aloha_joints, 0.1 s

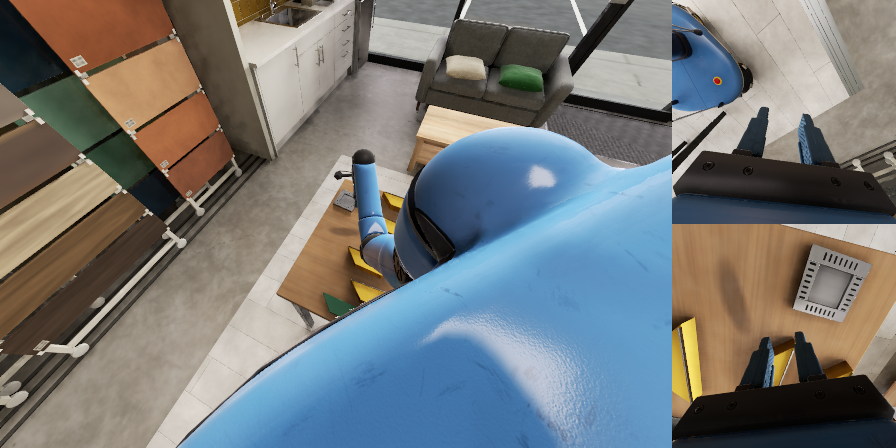R joints 37 22 84 0 -106 97, 469 -510 112, 0 0 -100, 72 -69 0, 30. L joints 88 -6 106 0 -99 -110, 90 531 34, 0 0 -100, 38 93 0, 40. Torso joints 758. Base. Camera 81 -48 854, 41 -36 -84, -66 -75 0
[1.538, -0.111, 1.847, -0.001, -1.734, -1.925, 0.43, 0.645, 0.389, 1.460, 0.002, -1.845, 1.693, 0.31, 0.758, 0.000, 0.000, 0.000]

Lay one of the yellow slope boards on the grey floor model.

[1.541, -0.113, 1.855, 0.000, -1.740, -1.928, 0.43, 0.657, 0.380, 1.474, 0.003, -1.850, 1.700, 0.31, 0.758, 0.000, 0.000, 0.000]
